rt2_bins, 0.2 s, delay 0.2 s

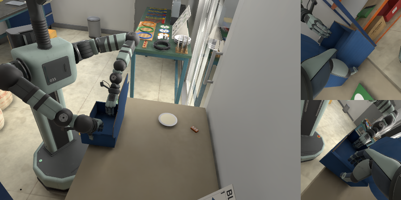R 494 -76 902, -2 4 -100, -48 88 4, 40, tips 13 12 104, 18 65 105, 3 65 105, -11 66 102. L 384 120 836, 0 0 -100, -51 86 0, 5, tips 13 -30 104, 17 -47 104, 3 -47 104, -10 -47 102. Base. Camera 1037 -448 1628, -44 65 -62, 78 61 9

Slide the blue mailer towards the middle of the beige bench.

0 128 128 130 129 129 127 127 128 128 128 128 128 128 128 128 128 128 128 128 143 129 129 128 128 128 255 128 128 128 128 128 128 128 128 128 128 128 128 128 128 128
